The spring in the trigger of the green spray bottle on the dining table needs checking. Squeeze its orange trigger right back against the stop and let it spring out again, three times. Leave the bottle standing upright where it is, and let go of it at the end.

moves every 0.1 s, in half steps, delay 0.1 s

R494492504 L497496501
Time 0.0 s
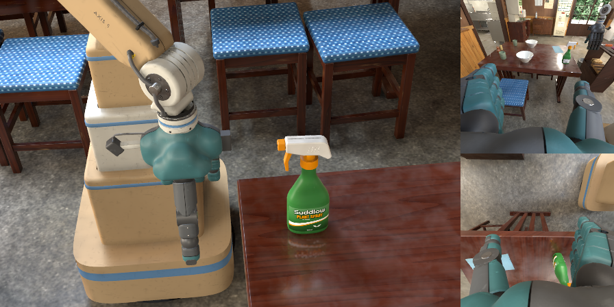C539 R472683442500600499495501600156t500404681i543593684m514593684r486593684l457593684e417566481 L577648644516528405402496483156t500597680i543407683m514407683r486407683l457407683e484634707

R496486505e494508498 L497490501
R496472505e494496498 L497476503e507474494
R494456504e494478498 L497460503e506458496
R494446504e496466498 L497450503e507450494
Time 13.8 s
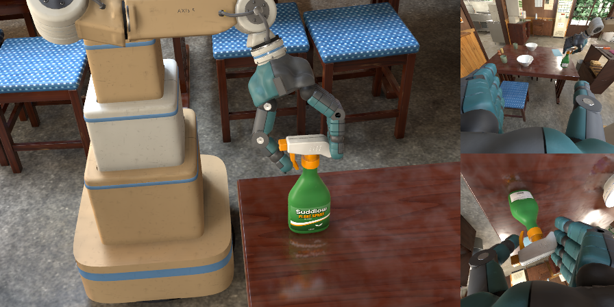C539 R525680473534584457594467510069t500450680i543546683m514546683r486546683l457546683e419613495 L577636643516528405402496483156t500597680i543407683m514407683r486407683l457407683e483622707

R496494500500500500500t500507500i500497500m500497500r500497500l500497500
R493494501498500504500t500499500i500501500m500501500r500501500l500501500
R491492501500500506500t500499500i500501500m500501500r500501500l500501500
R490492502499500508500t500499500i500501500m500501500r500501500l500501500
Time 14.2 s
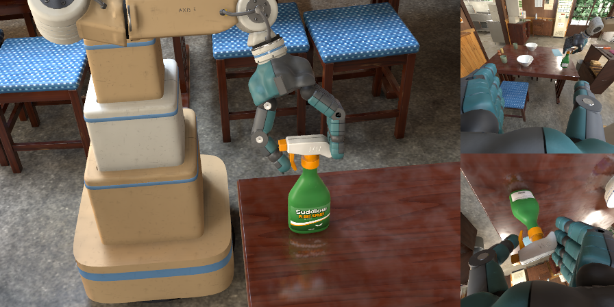C539 R524680473532584457595469510076t500447680i543548684m514548684r486548684l457548684e420613495 L577636643516528405402496483156t500597680i543407683m514407683r486407683l457407683e483622707

R491494501499500508500t500501500i500501500m500501500r500501500l500501500
Rt500499500i500504500m500504500r500504500l500504500
Rt500495501i500507500m500509500r500509500l500507500
Rt500494501m500509500
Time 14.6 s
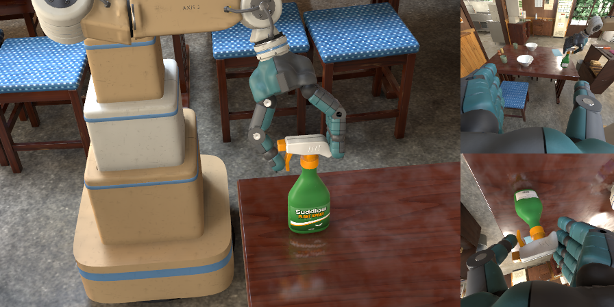C539 R523679473528586457596473510084t500443680i543553684m514553684r486553684l457553684e421613495 L577636644516528405402496483156t500597680i543407683m514407683r486407683l457407683e483622707

Ri500504500m500508500r500504500l500504500
Rt500498500m500503500
Rm500501500
R499494502
Rm500500499
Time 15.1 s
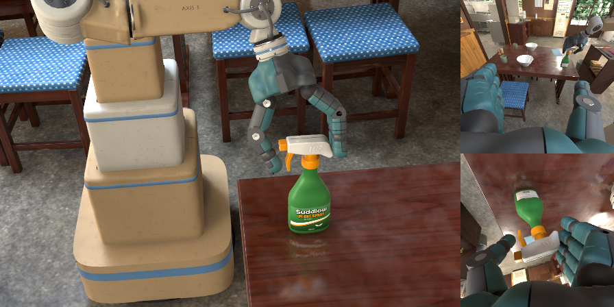C539 R523679473528586457596473510093t500439681i543558684m514558684r486558684l457558684e421613495 L577636643516528405402496483156t500597680i543407683m514407683r486407683l457407683e483622707

Rm500500499
Rm500500499
Rm500501500
R497494503m500501500
Rt500505500i500495500m500495500r500495500l500495500
Rt500511500i500489500m500489500r500489500l500489500
Rt500511500i500488500m500488500r500488500l500488500
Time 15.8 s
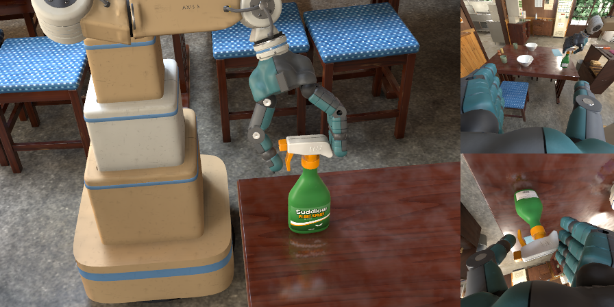C539 R523679473528586457596473510089t500440681i543556684m514556684r486556684l457556684e421613495 L577636643516528405402496483156t500597680i543407683m514407683r486407683l457407683e483622707

Rt500511500i500488500m500501500r500488500l500488500
Rt500504500i500499500m500499500r500499500l500499500
Rt500514498i500496499m500496499r500496499l500496499
Rt500524497i500491499m500492499r500492499l500491499
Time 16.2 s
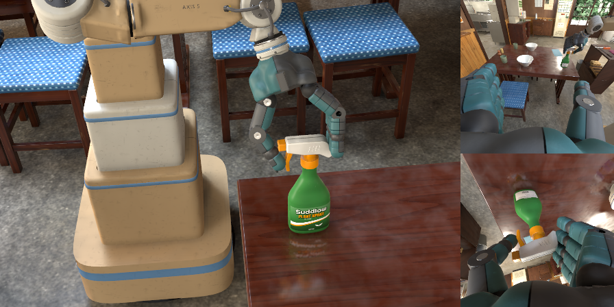C539 R523679473529585457596473510081t500444681i543551684m514551684r486551684l457551684e421613495 L577636644516528405402496483156t500597680i543407683m514407683r486407683l457407683e483622707

Rt500527496i500489499m500489499r500489499l500489499
Rt500527496i500487499m500487499r500487499l500487499
R497496501500500500500t500525495i500486498m500485498r500485498l500486498
R499496502501500498500t500524495i500486498m500484498r500484498l500486498
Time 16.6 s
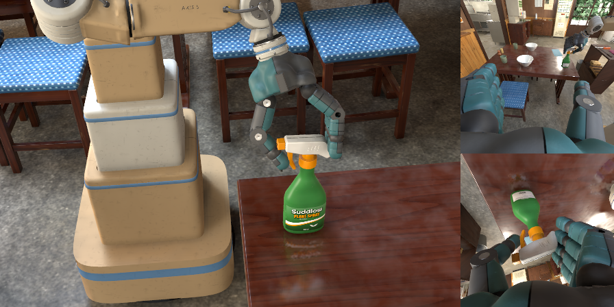C539 R523679473529585457596473510070t500452680i543548684m514548684r486548684l457548684e421613495 L577636643516528405402496483156t500597680i543407683m514407683r486407683l457407683e483622707

R501496503500500496500r500485498
R504496502500500494500m500486498
R504498502501500492500
R502498501499500491500
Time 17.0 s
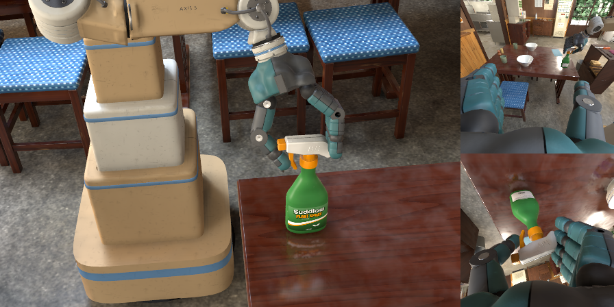C539 R524679473532585457595469509069t500451680i543546683m514547683r486546683l457546683e420613495 L577636643516528405402496483156t500597680i543407683m514407683r486407683l457407683e483622707

R501498503499500493500
R503498503500500494500
hold
hold
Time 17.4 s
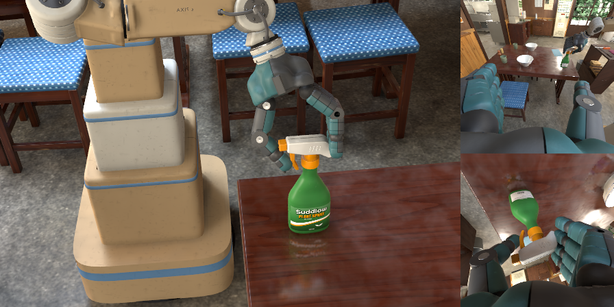C539 R524680473534584457594467510069t500451680i543546683m514547683r486546683l457546683e419613495 L577636644516528405402496483156t500597680i543407683m514407683r486407683l457407683e483622707

hold
R499496502501500498500t500513498i500494499m500493499r500493499l500494499
R497496501t500499500i500499500m500499500r500499500l500499500
R496496500499500502500i500501500m500501500r500501500l500501500
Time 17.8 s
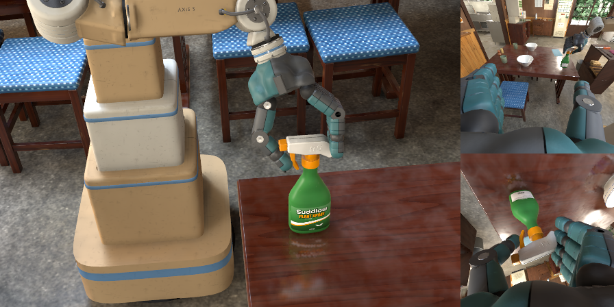C539 R524680473533584457594467510070t500451680i543547683m514547683r486547683l457547683e420613495 L577636643516528405402496483156t500597680i543407683m514407683r486407683l457407683e484622707

R491494501500500506500t500499500i500502500m500502500r500502500l500502500
R491494501500500506500t500501500i500502500m500502500r500502500l500502500
R491494501500500506500t500501500i500501500m500501500r500501500l500501500
Rt500495501i500506500m500507500r500507500l500506500
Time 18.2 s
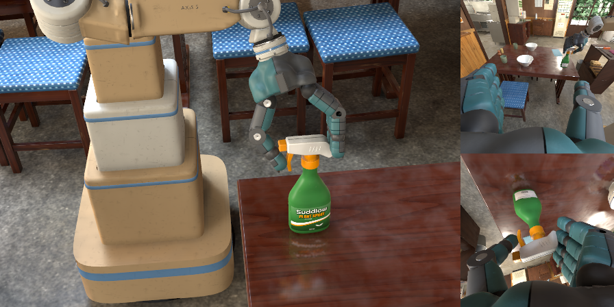C539 R523679473529585457596472510080t500445679i543551684m514551684r486551684l457551684e421613494 L577636643516528405402496483156t500597680i543407683m514407683r486407683l457407683e483622707

R497494503t500488501i500510500m500513500r500513500l500510500
R494492504t500480500i500515500m500520499r500517499l500515500
R493486506t500480500i500517500m500522499r500517500l500517500
R492478510t500481500i500516500m500518500r500517500l500516500
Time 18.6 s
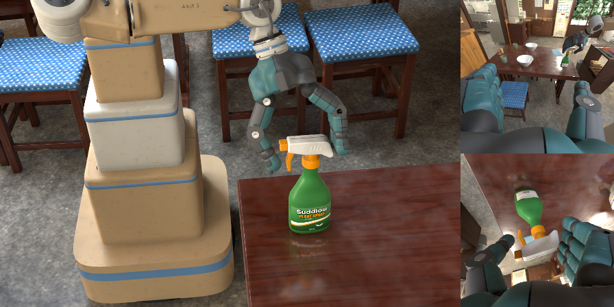C539 R523678473528586457596473510105t500433681i543565684m514565684r486565684l457565684e421612494 L577636643516528405402496483156t500597680i543407683m514407683r486407683l457407683e483622707

R489468515t500484500i500513500m500513500r500513500l500517500
R484452524t500483500i500517500m500518500r500517500l500515500
R476438531t500483500i500516500m500516500r500516500l500512501
R472424536
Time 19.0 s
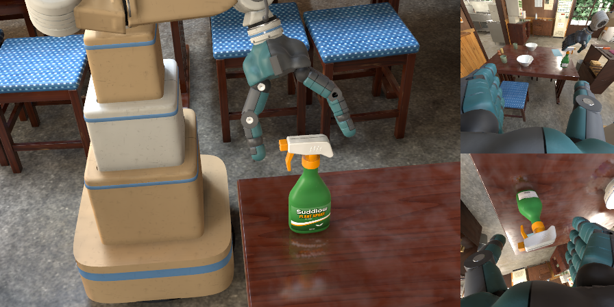C539 R520671477529585457596473510146t500414681i543585684m514585684r486585684l457585684e420607491 L577636643515528405402496483156t500597680i543407683m514407683r486407683l457407683e483622707

R471416540l500505500
R470412542
R471414540
R474426532
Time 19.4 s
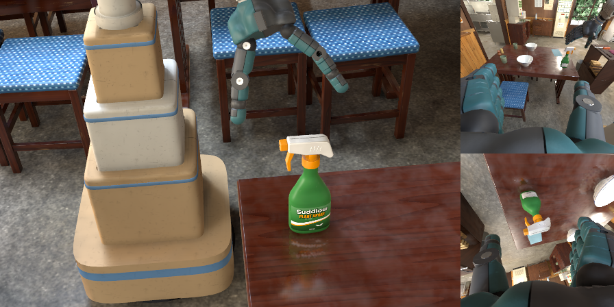C539 R515654486529585457596472510156t500404680i543593684m514593684r486593684l457593684e419586483 L577636643515528405402496483156t500597680i543407683m514407683r486407683l457407683e483622707

R479442526
R485466515501500503500
R491484505
hold
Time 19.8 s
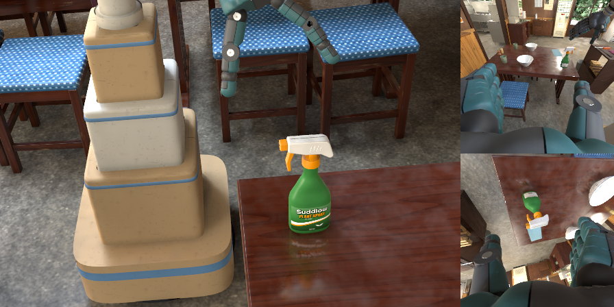C539 R512645491529585457596473510156t500404681i543593684m514593684r486593684l457593684e425559481 L577636644516528405402496483156t500597680i543407683m514407683r486407683l457407683e484622707

hold
hold
hold
R494490500
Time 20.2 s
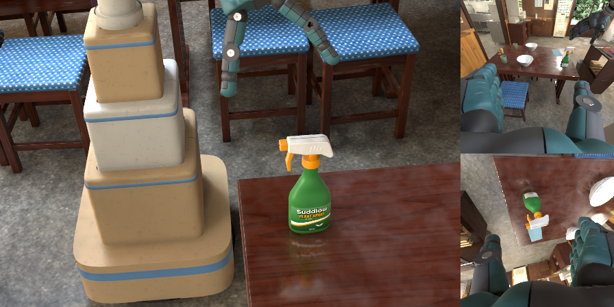C539 R512645490528586457596473510156t500404681i543593684m514593684r486593684l457593684e425559481 L577636643516528405402496483156t500597680i543407683m514407683r486407683l457407683e483622707

R490490498
hold
hold
hold
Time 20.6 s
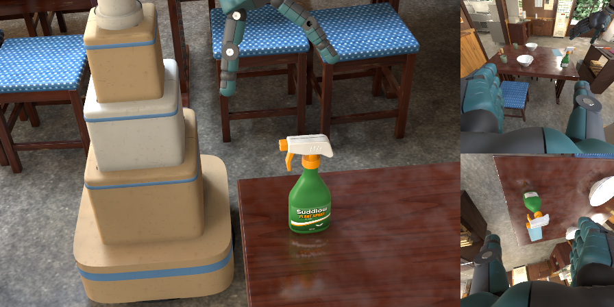C539 R512645490529586457596473510156t500404681i543593684m514593684r486593684l457593684e426555481 L577636644516528405402496483156t500597680i543407683m514407683r486407683l457407683e483622707

hold
hold
hold
hold
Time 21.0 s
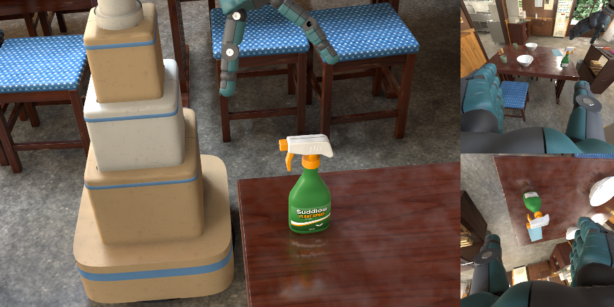C539 R512645490528586457596473510156t500404681i543593684m514593684r486593684l457593684e426555481 L577636643516528405402496483156t500597680i543407683m514407683r486407683l457407683e483622707

hold
hold
hold
hold
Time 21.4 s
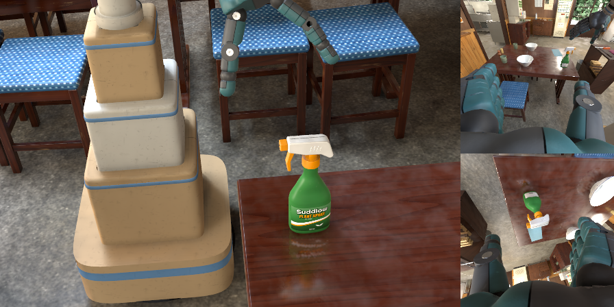C539 R512645490528586457596473510156t500404681i543593684m514593684r486593684l457593684e426555481 L577636643516528405402496483156t500597680i543407683m514407683r486407683l457407683e483622707

done
